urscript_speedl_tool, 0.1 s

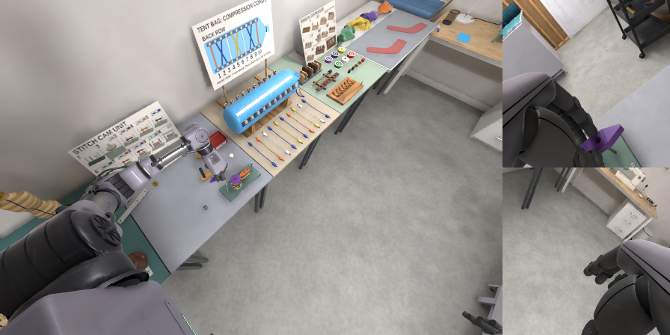R 509 587 -157, 0 100 0, 71 0 71, 96, tips 15 -12 123, 26 105 124, 5 106 125, -16 106 122, -40 102 103. L -154 758 358, -1 100 0, -66 0 75, 13, tips 15 -32 124, 22 -61 126, 5 -60 126, -12 -42 56, -28 -40 51. Base. Head 45 62. Camera 916, 0 88 47, 100 0 0

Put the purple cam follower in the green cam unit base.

speedl(in_tool([0.000, 0.000, 0.000, 0.00, 0.00, 0.00]), a=5) # right
rq_move(0) # right
set_thumb([0.000, 0.000, 0.000]) # right
set_index([0.000, 0.000, 0.000]) # right
set_middle([0.000, 0.000, 0.000]) # right
set_ring([0.000, 0.000, 0.000]) # right
set_little([0.000, 0.000, 0.000]) # right
speedl(in_tool([-0.153, -0.010, -0.003, 0.00, 0.00, 0.00]), a=5) # left
rq_move(254) # left
set_thumb([0.000, 0.000, 0.000]) # left
set_index([0.000, 0.000, 0.000]) # left
set_middle([0.000, 0.000, 0.000]) # left
set_ring([0.000, 0.000, 0.000]) # left
set_little([0.000, 0.000, 0.000]) # left
set_base([0.000, 0.000, 0.00])
set_head([0.00, 0.00])
